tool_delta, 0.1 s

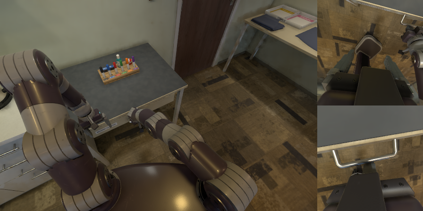R -132 911 513, 3 94 33, 85 -19 49, 0. L -303 682 333, 14 99 -8, 86 -9 50, 92. Base. Head 0 54. Camera 1616, 0 81 58, 100 0 0

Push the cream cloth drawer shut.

R500500500500500500500 L500500500 B500500500
